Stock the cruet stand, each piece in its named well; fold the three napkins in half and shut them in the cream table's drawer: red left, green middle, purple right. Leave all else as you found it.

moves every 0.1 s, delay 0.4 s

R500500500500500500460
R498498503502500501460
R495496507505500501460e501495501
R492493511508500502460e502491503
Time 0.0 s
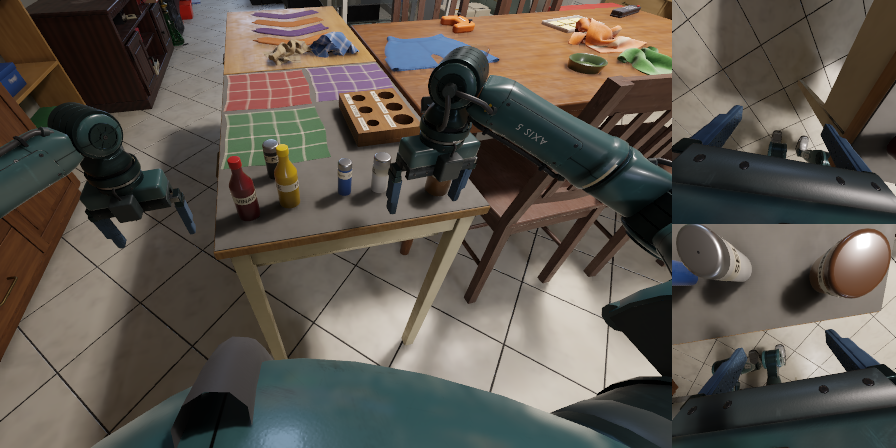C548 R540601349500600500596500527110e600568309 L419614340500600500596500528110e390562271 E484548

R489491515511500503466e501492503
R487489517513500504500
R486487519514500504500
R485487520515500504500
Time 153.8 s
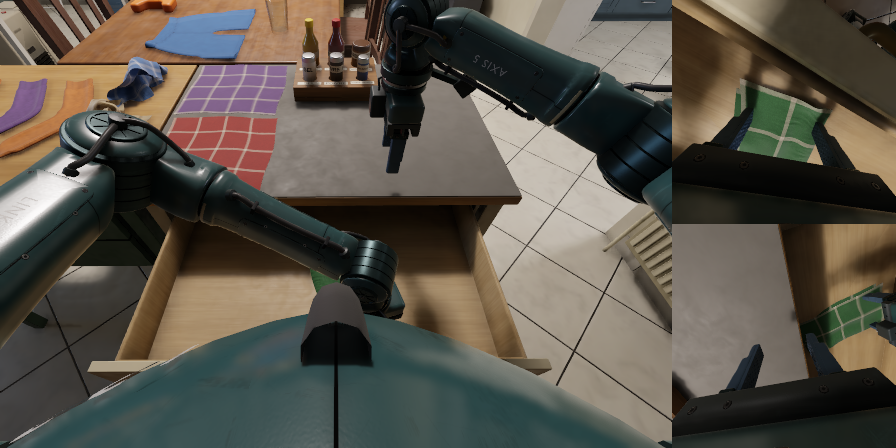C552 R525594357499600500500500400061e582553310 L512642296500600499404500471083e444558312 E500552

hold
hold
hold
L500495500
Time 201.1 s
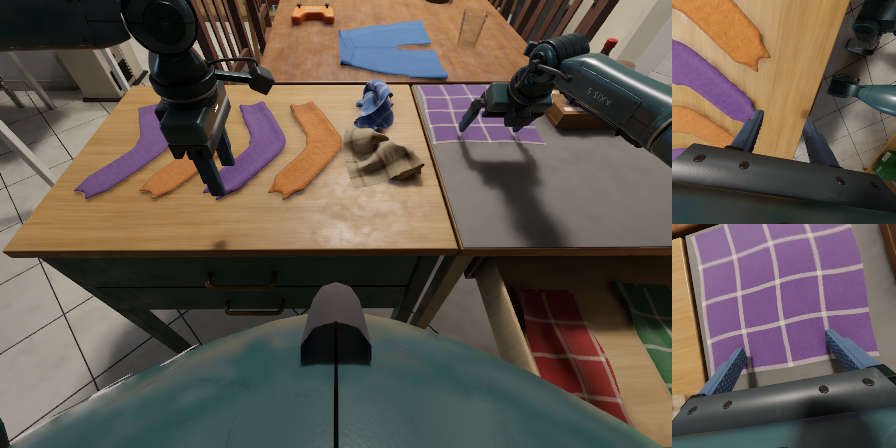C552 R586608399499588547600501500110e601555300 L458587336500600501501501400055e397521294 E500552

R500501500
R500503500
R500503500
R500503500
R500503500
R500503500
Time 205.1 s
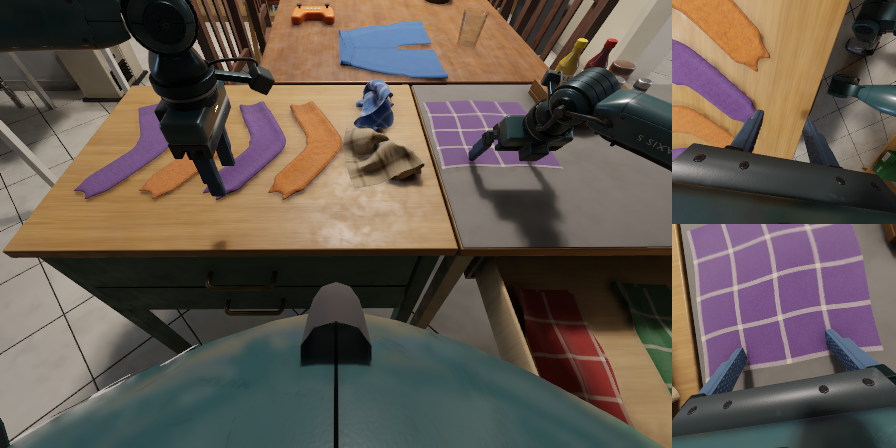C552 R587610377499587549600500500110e619555283 L458587336500600501501500400055e397521294 E500552

R501505481
R501505481
R501505481
R501505481
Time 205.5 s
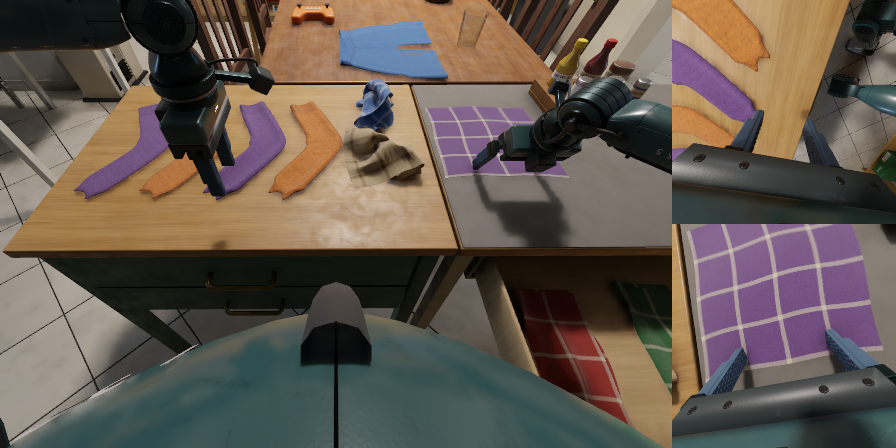C552 R587610370499587549600500500110e623555278 L458587336500600500501500400055e397521294 E500552

R501505481
R501505481
R501505481
R501505481
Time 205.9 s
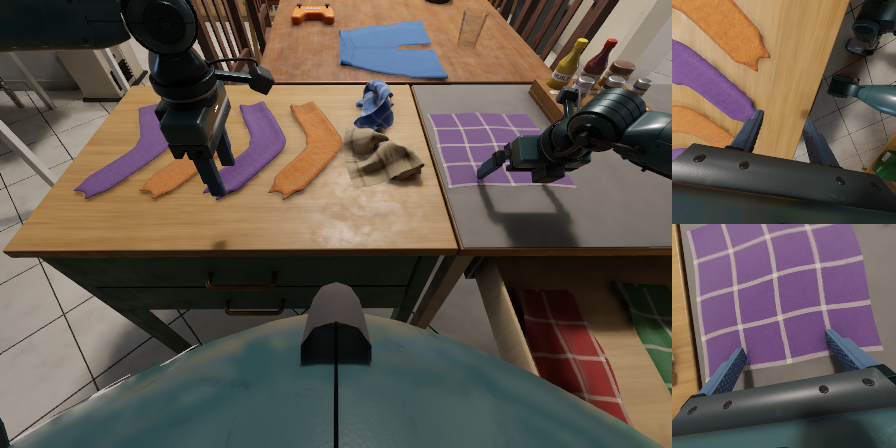C552 R587610363499587549600500500110e626554273 L458587336500600501501500400055e397521294 E500552

R501505480
R501505481
R501505481
R501505481
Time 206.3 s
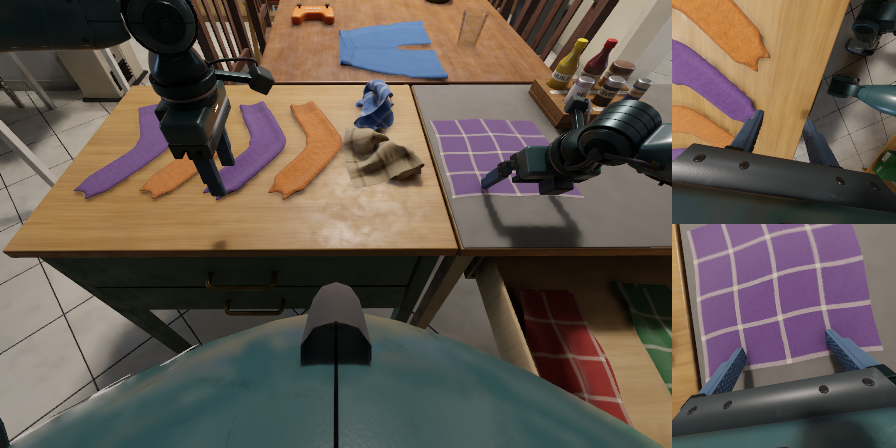C552 R588610356499587549600500500110e629553268 L458587336500600500501500400055e397521294 E500552

R500505481
R500505480
R501504480
R501504481
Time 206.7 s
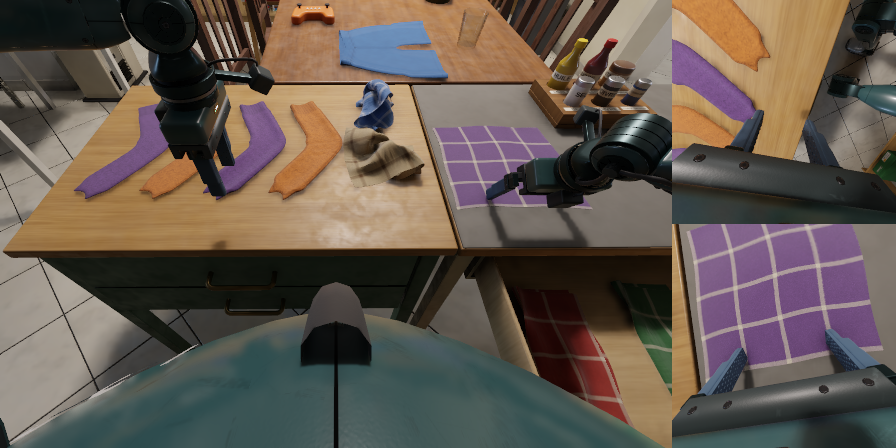C552 R588610349499587549600500500110e631551263 L458587336500600500501500400055e397521294 E500552

R501504482
R500504481
R500504481
R501504481
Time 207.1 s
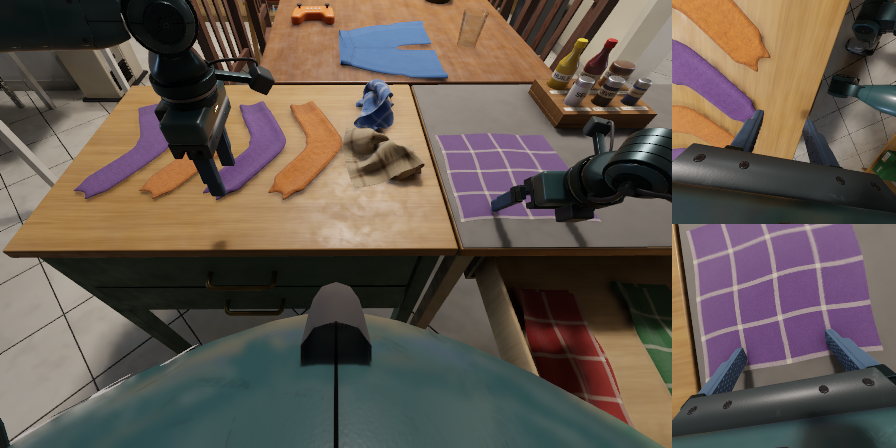C552 R588610342500587548600500500110e633549257 L458587336500600500501500400055e397521294 E500552

R501504482
R501504484
R500504486
R500504489
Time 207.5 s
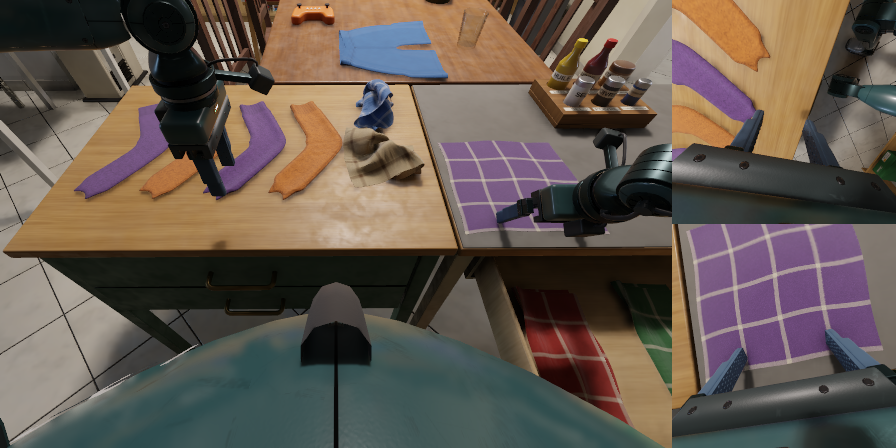C552 R588610335499587548600500500110e635547252 L458587336500600500501500400055e397521294 E500552

R500504492
hold
R500504496
hold
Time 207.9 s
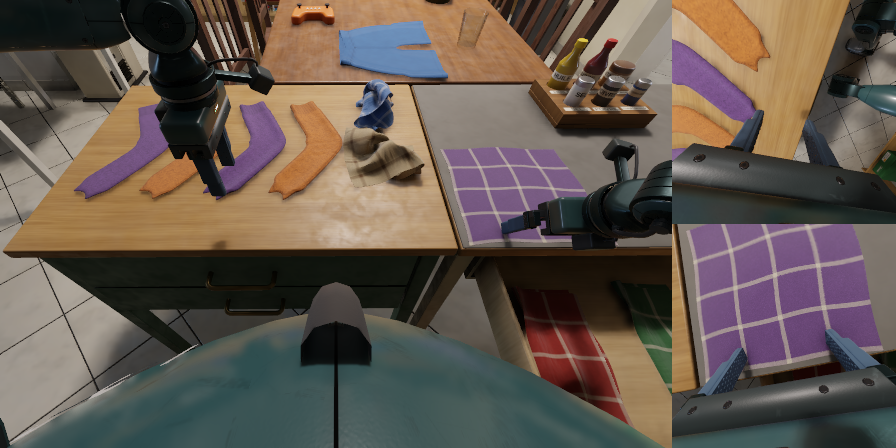C552 R588610330500588548600500500110e636545247 L458587336500600501501500400055e397521294 E500552

hold
R500494497 L502500502
R500483498498501500500 L504500504
R497472503498504501500 L505500506
R493470506497508501500 L505500508
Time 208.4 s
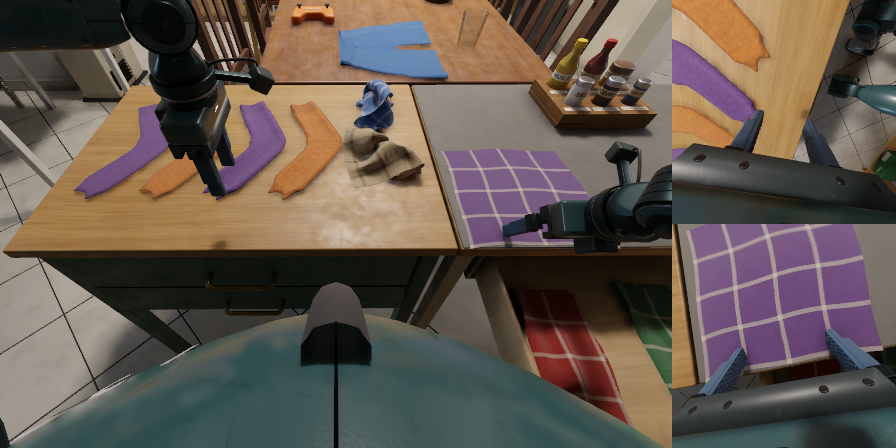C552 R589610329500588548600500500110e636545246 L458587336500600501501501400055e397521294 E500552

R488477510495511501500 L506501509
R486486511494514502500 L506501509
R485490512494516502500 L507500509
R484492511494516502500 L507500510
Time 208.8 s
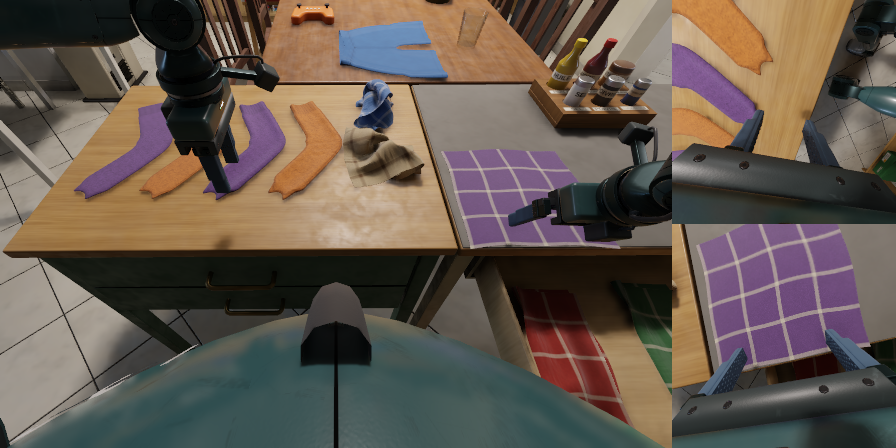C552 R588601329501589546600501496110e636544246 L460587338500600500501500400055e398521295 E500552

R484492511494515502500 L507500510
R484493511493515502500 L507500509500501500500
R484493511494516502500 L507500509
R483492511494516502500 L507501509
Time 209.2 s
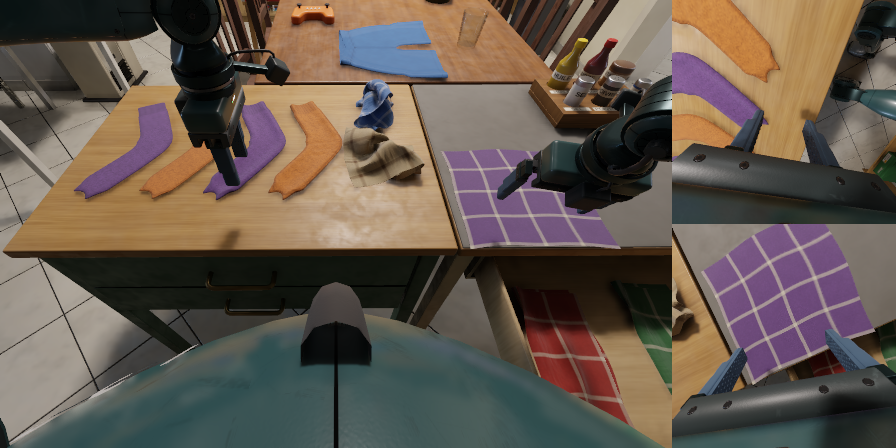C552 R581595334507593537597503474110e633548260 L463587342500600500501500400055e402521298 E500552

R482492511494516503500 L507500509
R480493511495515503500 L507500509
R479495511495515502500e480497526 L507500509
R478496512496516503500 L507500509
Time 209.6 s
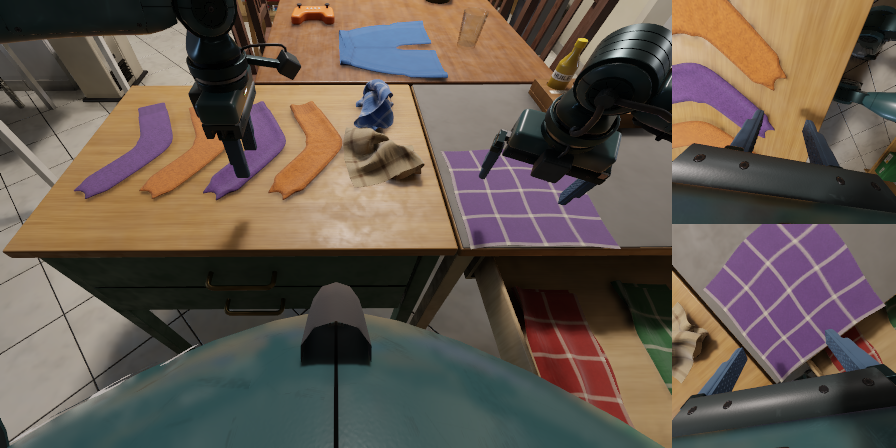C552 R574592338512596525587502451110e626550275 L466587346500600500500500400055e406522301 E500552

R475497513497516503500 L507500509e511498505
R473499514498516504500e477493522 L507500509
R473500514498516504500e478492520 L507500510
R473500515499517503500e477495519 L507501510
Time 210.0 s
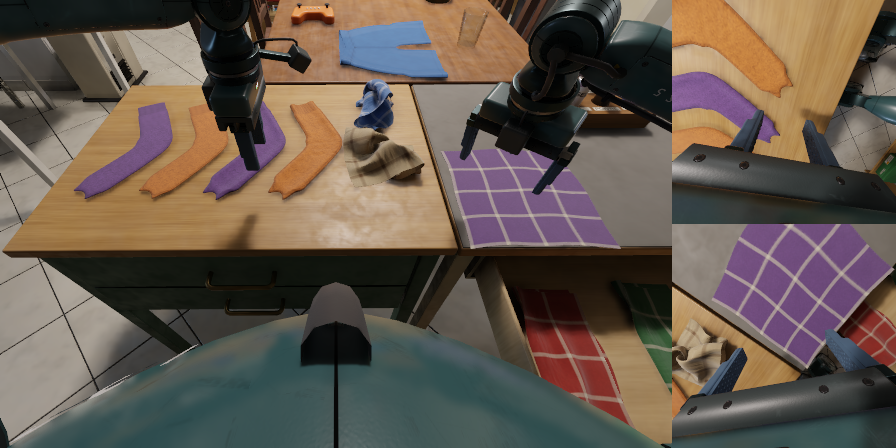C552 R565589343513598514573500432110e617550287 L469587350500600500500500400055e410522303 E500552

R473500514499516503500e477493517 L507501509
R473498515499516504500e476492516 L507499509
R472499515499517504500e475496515 L506500509500501500500
R472501515498517504500 L506501509
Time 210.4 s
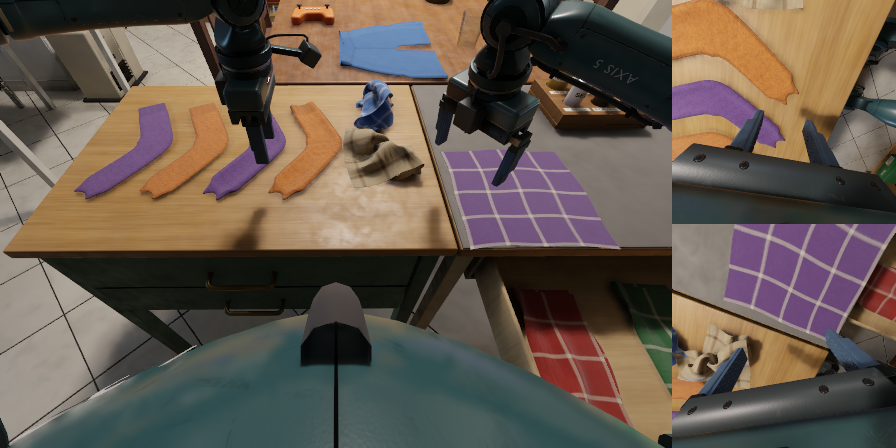C552 R554588350510599507554501416110e607548297 L472587354500600500500500400055e415522305 E500552

R472499515498516504500 L507501509
R472498515499515503500 L508500509
R475499513499514503500 L506500509
R478500511499513503500 L505500508
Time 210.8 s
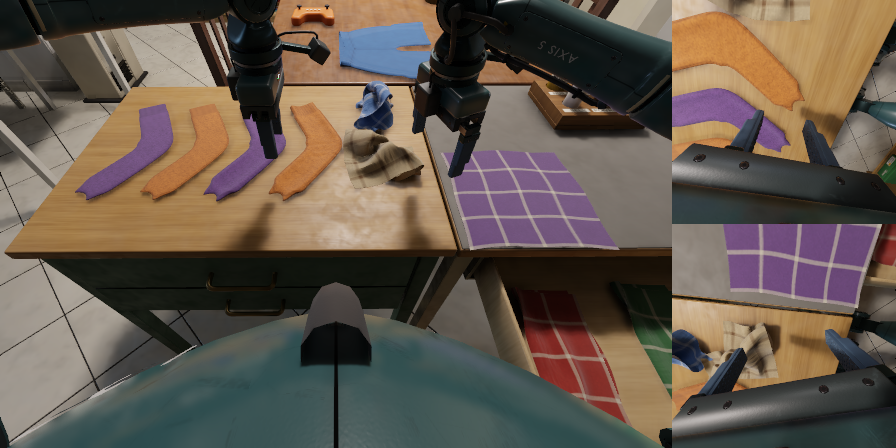C552 R542589356506600503530501405110e595546305 L475588358500600500500500400055e419523307 E500552

R484500509500510502500 L504500505
R488500507500507501500 L503500504
hold
R498500501
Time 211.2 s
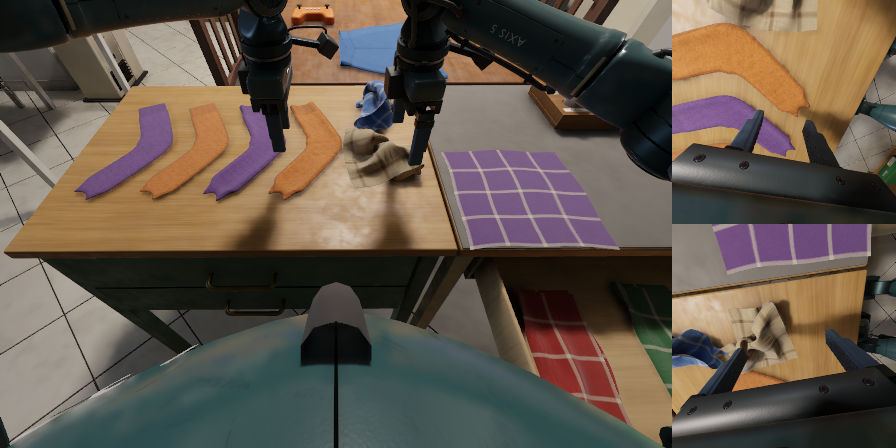C552 R530588362502600499508499400110e583546310 L478588362500600500500500400055e424525309 E500552

hold
hold
B498500500
B491500500
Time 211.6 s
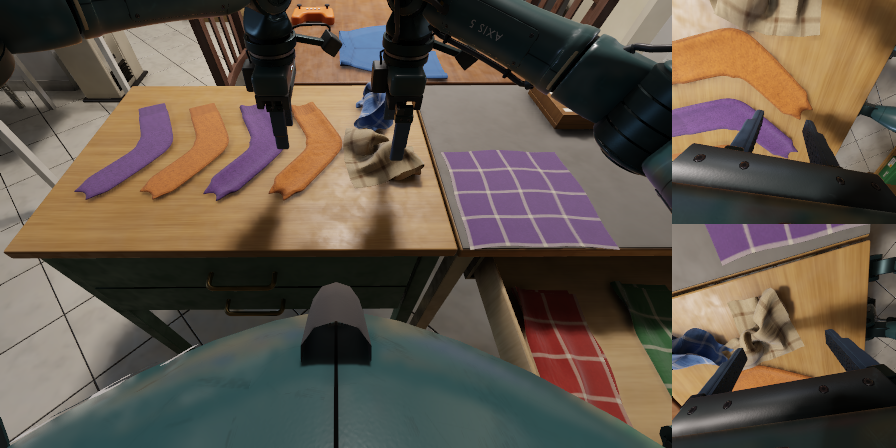C552 R526588364500600498499498400110e577545312 L479588364500600500500500400055e427525310 E500552

B477500500
B461500500
B450500500
B447500501
B449500501
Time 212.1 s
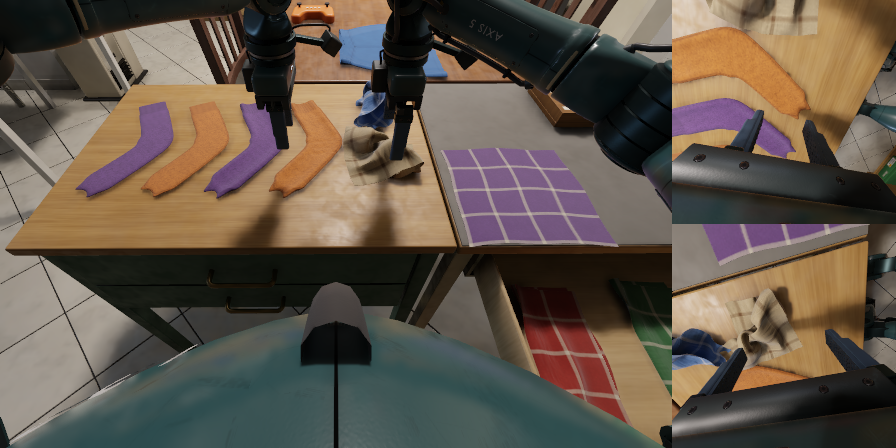C552 R526588364500600498499498400110e577545312 L479588364500600500500500400055e427525310 E500552

B458500500
B471500500
B488500500
B499498500
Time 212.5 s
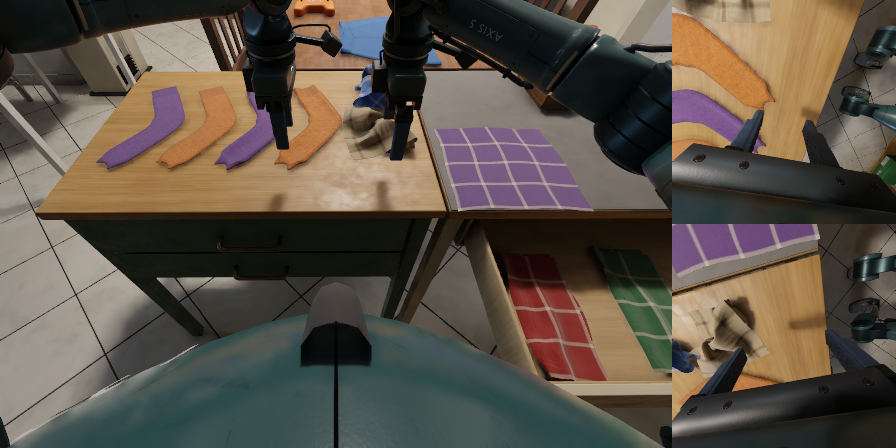C552 R526588364500600499499499400110e577545315 L479588364500600500500500400055e427525313 E500552

B502495500
B501491500
B500487500
B500483500
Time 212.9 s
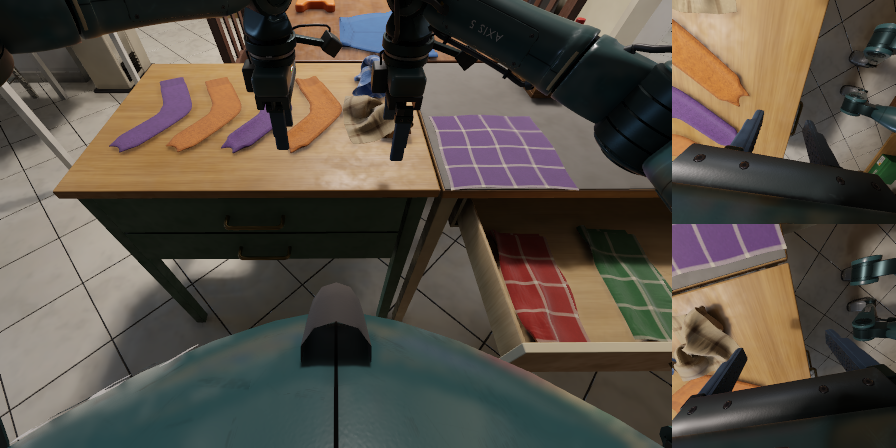C552 R526588365500600499499499400110e577546312 L479587364500600500500500400055e427525310 E500552

B499479500
B499476499
B500473499
R500500500 B500470500
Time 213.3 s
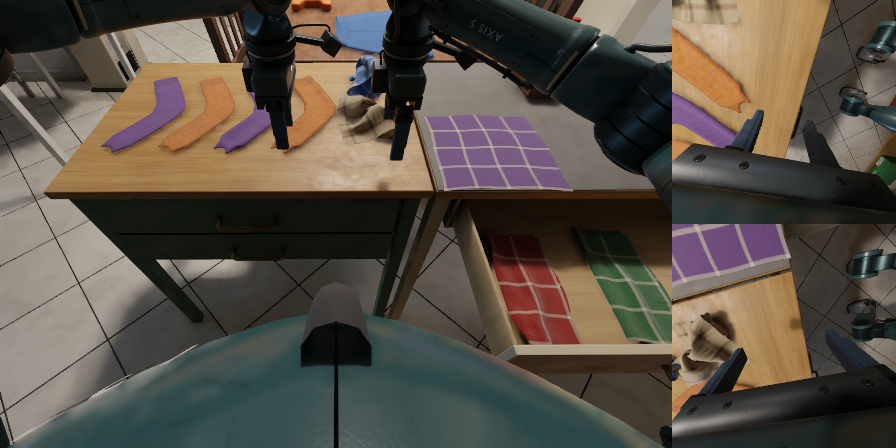C552 R526588364500600499499499400110e576545312 L479588364500600500500500400055e426525310 E500552

B500468500
B500467500
B500465500
B500463499
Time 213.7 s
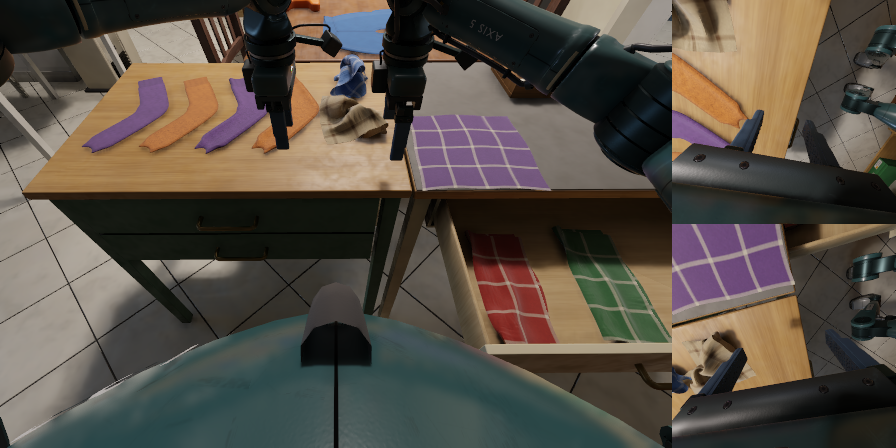C552 R526588364500600499499499400110e576545312 L479588364500600500500500400055e425525310 E500552

B500462499
B500462500
B500462500
B500462500
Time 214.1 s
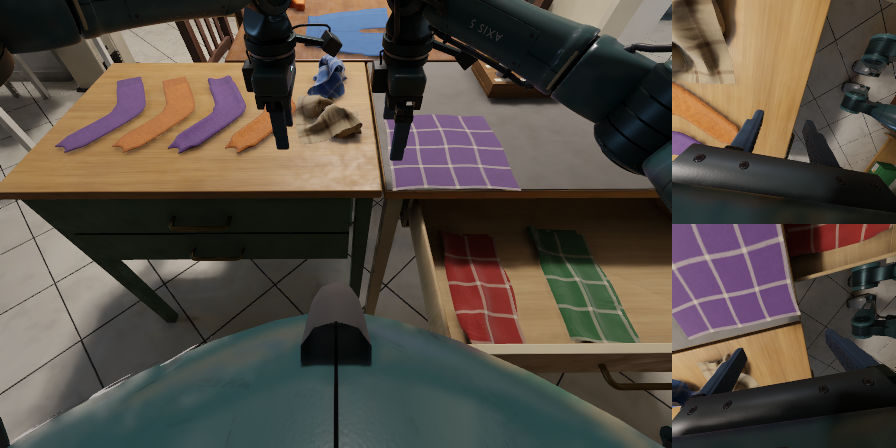C552 R526588364500600499499499400110e575545312 L479588364500600500500500400055e425525310 E500552

B500464499
B500465499
B500467500
B500468500
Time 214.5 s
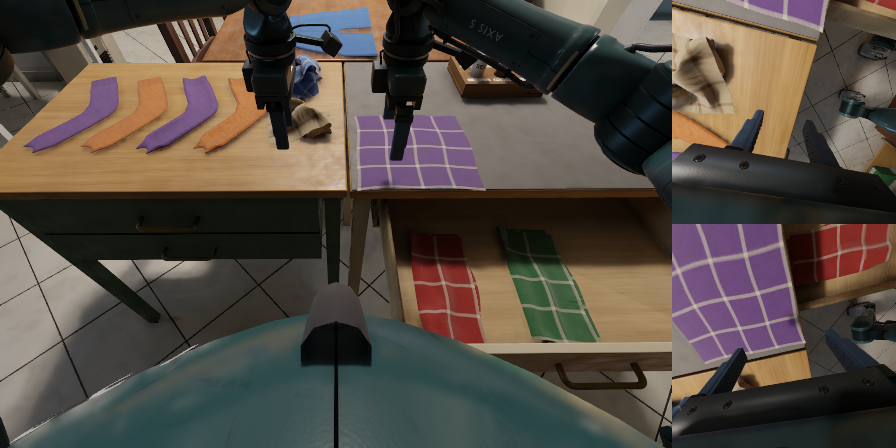C552 R526588364500600499499499400110e575545312 L479588364500600500500500400055e424525310 E500552

B500471500
B500474500
B500477500
B500480499
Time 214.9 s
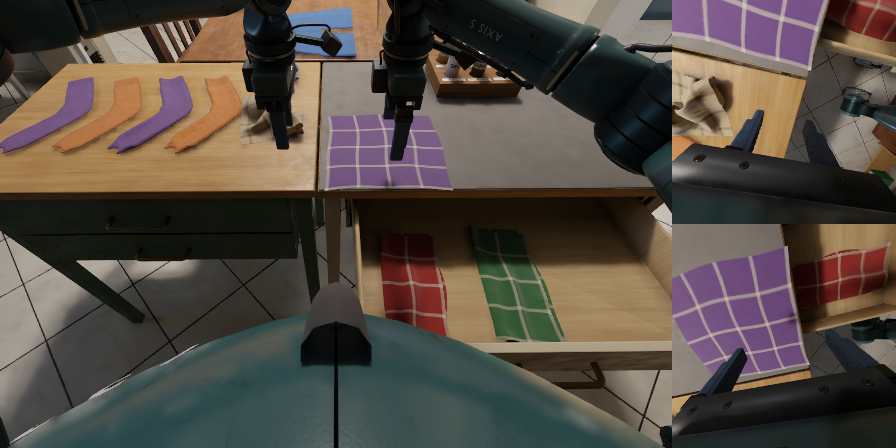C552 R526588364500600499499499400110e575545312 L478588364500600500500500400055e425525310 E500552

B500484499
B500487500
B500491500
B500495500
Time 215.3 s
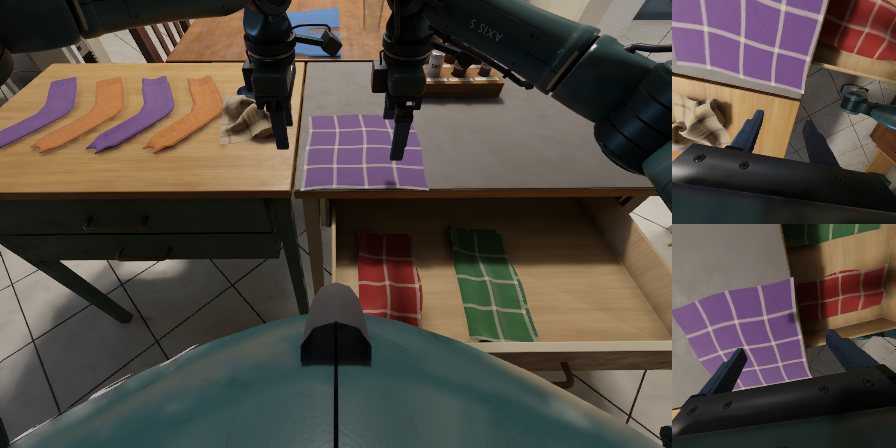C552 R526588364500600499499499400110e576545312 L479588364500600500500500400055e425525310 E500552

B501497500
B503492500
B507485500
B509481500
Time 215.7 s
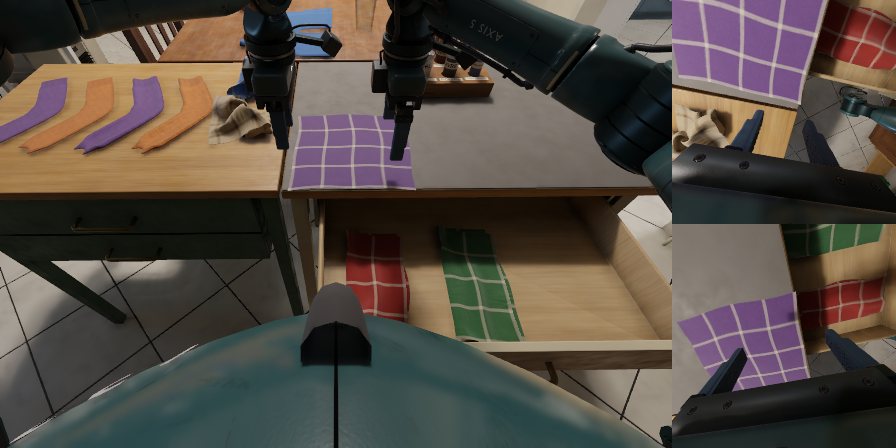C552 R526588364500600499499499400110e577545312 L478588364500600500500500400055e426525310 E500552

B508484500
B504491500
hold
hold
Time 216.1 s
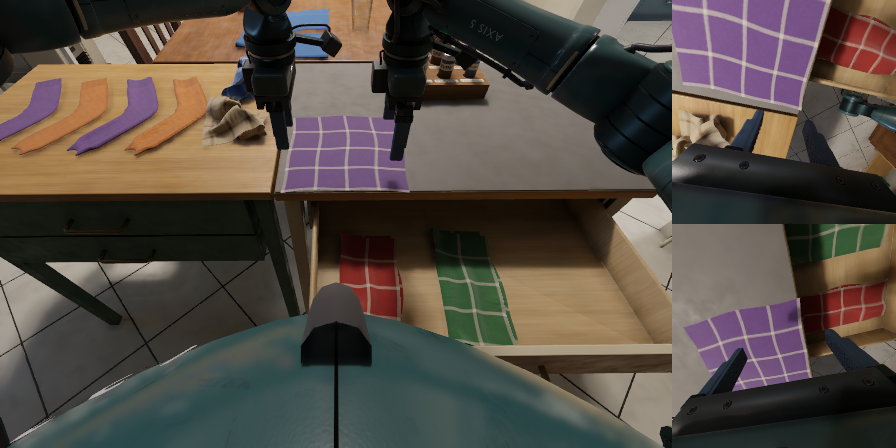C552 R526588364500600499499499400110e576545311 L479588364500600500500500400055e425525309 E500552

hold
hold
hold
R499504505500500500460 L500505505500500500497
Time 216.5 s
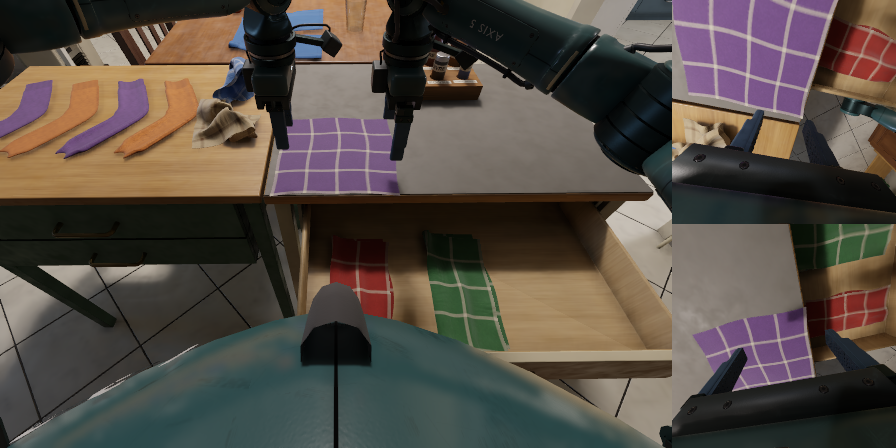C552 R526588364500600499499499400110e577545312 L479588364500600500500500400055e427525310 E500552

R499509510500500500460 L500510510
R499514515500500500460 L500514515
R498516518501500500460 L500516519
R497518520501500500464 L500519522500501500500
R498520522 L499521524
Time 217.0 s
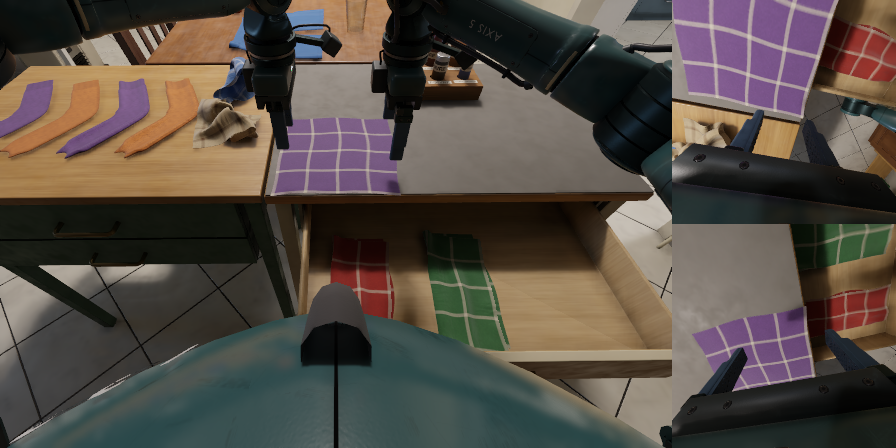C552 R526589365500600499499499400106e576546312 L479588365500600500500500400053e427526310 E500552

R498520522501501500500 L499521524
R498520521 L500521523500500500500
R499520516 L500521517
R500520510 L500521511
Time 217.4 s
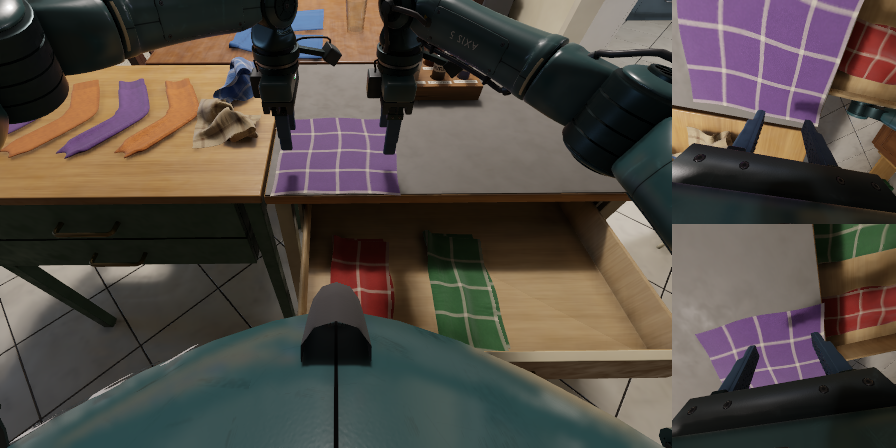C552 R525596373500600499499499400070e569547313 L479596372500600499499499400052e434532312 E500552

R500517505 L500517505
R499513502 L501513502
R499507501 L500508501
R500502500
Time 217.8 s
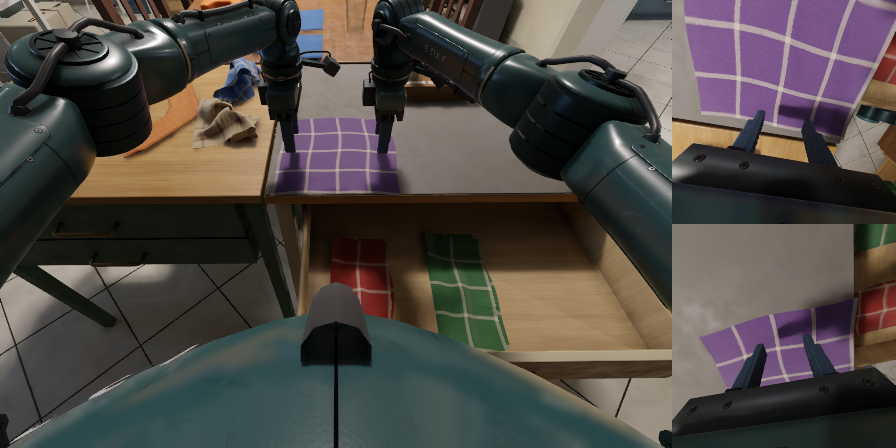C552 R524605381500600499498499400052e557549314 L478605381501600499499499400052e448542313 E500552

hold
hold
hold
R500502500 L500501500
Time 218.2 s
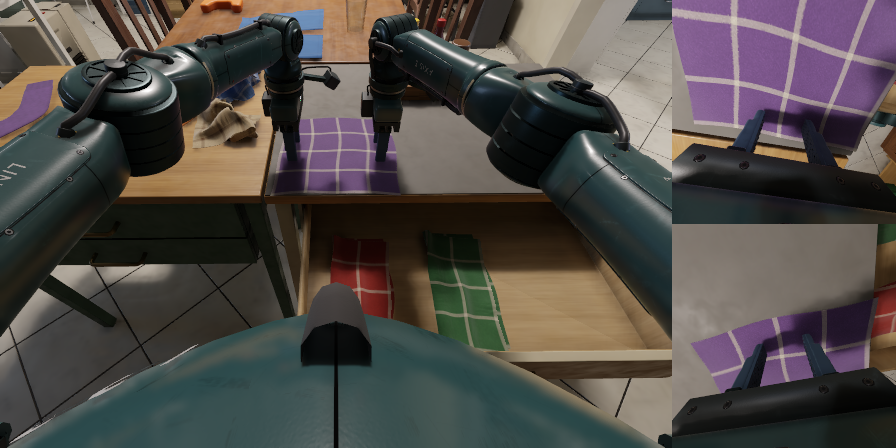C552 R524610382500600500499500400052e553551313 L478611383500600499499499400052e453546313 E500552

R500503500 L500503500
R500504500 L500505500
R500504500 L500505500
R500505500 L500504499
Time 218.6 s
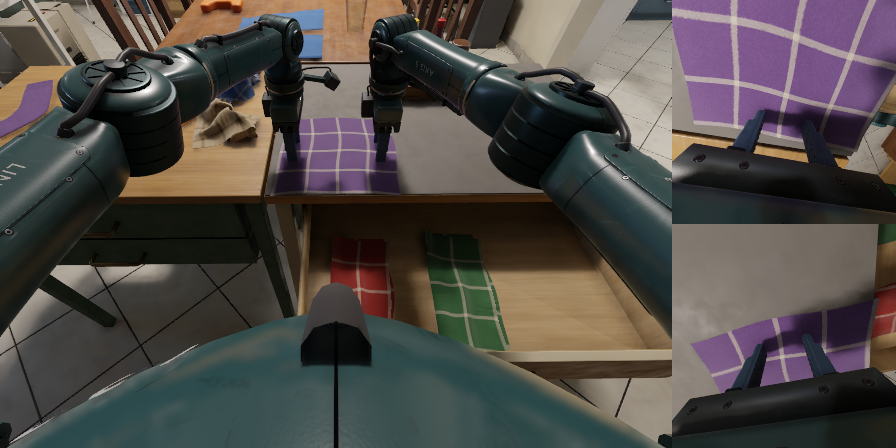C552 R524610382500600500498500400052e553551313 L478611383500600499499499400052e453546313 E500552

R500505500 L500505499
R500507500
hold
R500506500 L500506500
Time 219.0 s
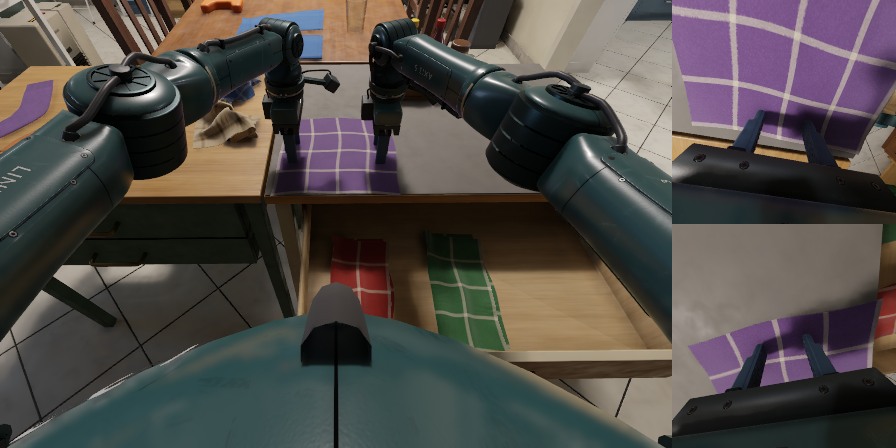C552 R524612383500600500498500400052e553552313 L478612383500600500499500400052e454547313 E500552

hold
R500505500
L500506499
hold
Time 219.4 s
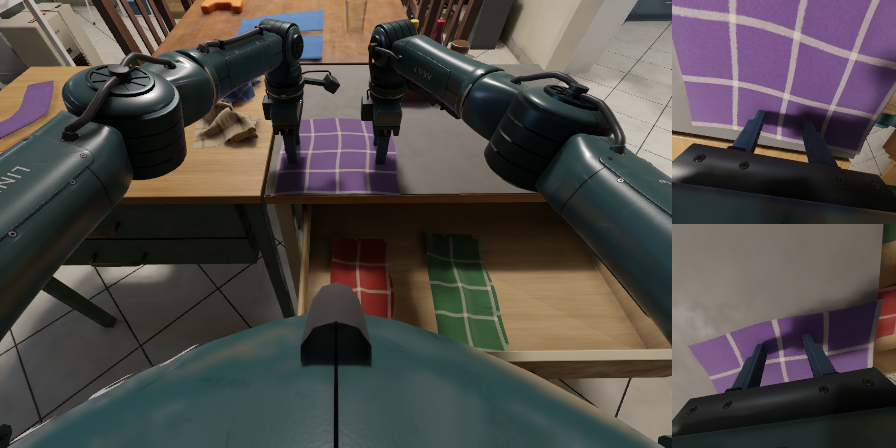C552 R524612383500600500498500400052e552552313 L478612383500600500499500400052e453547313 E500552

hold
R500505500500500500497 L500506499499500500497
hold
R500506500499500500497 L500506499499500500497
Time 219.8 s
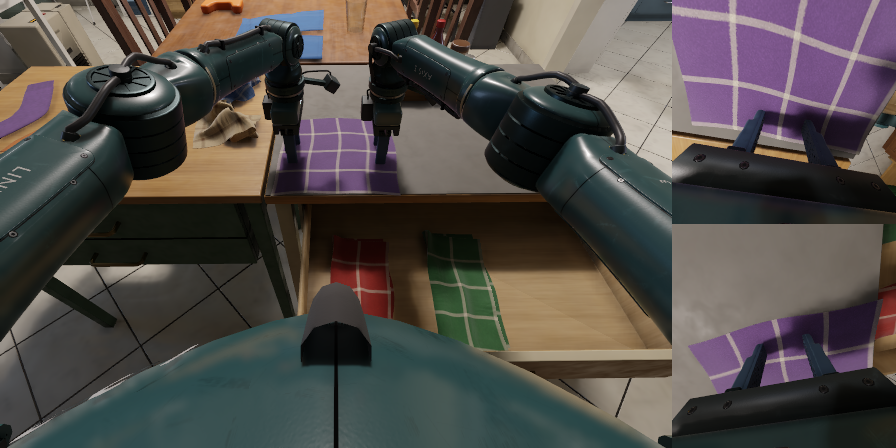C552 R524612383500600500498500400052e552552313 L478612383500600500499500400052e453547313 E500552

hold
R500505500500500501497 L500505499499500500497
hold
R500506500499500500497 L500506499499501500497
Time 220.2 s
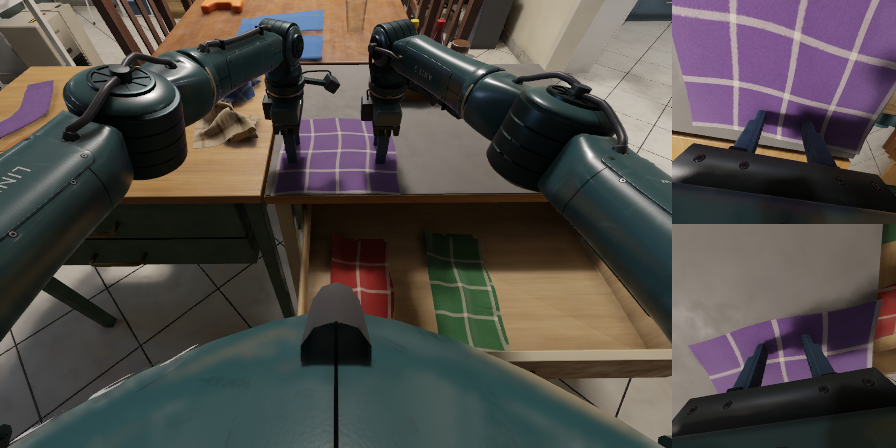C552 R524612383501600500499500400048e553552313 L478612383500600500499500400048e454547313 E500552

hold
R500505500500500500497 L500506499499500500497
hold
R500506500499500500497 L500505499499500500497
